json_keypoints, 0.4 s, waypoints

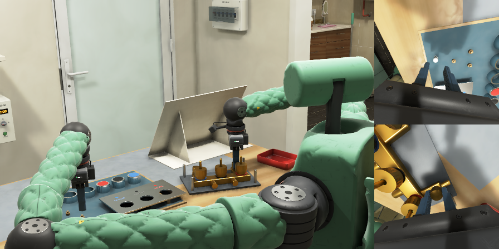R 518 -323 51, 0 0 -100, 54 -84 0, 27. L 709 270 89, 0 0 -100, 74 -68 0, 35. Camera -335 1214 737, 55 -79 -29, -83 -56 -3
{"right": {"points": [518.1, -323.0, 170.6, 505.0, -303.3, 50.7, 530.3, -342.8, 50.6]}, "left": {"points": [708.6, 269.8, 208.8, 729.0, 251.0, 88.8, 688.2, 288.5, 88.8]}}

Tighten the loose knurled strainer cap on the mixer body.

{"right": {"points": [518.4, -322.6, 170.4, 516.1, -301.6, 50.4, 521.3, -343.4, 50.4]}, "left": {"points": [708.6, 270.4, 207.6, 729.2, 251.8, 87.6, 687.8, 288.6, 87.6]}}
